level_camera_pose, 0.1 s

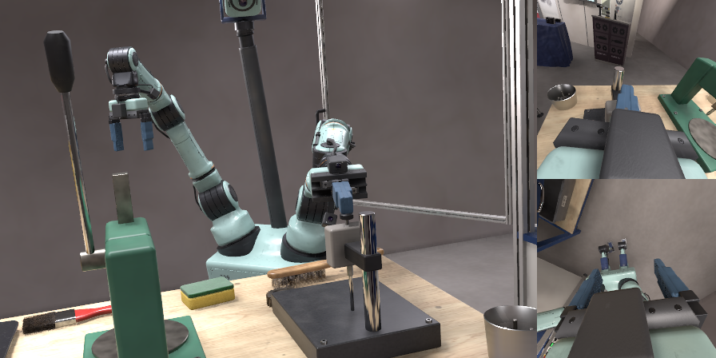R -371 140 1553, 0 100 0, -87 0 50, 94. L 107 203 926, 0 16 -99, -100 1 0, 0. Camera 422, -1 16 99, 100 8 0
R407535638500600500413500550094 L527551481500516401400501500000

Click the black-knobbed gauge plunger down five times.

L527549482500517401400500500000
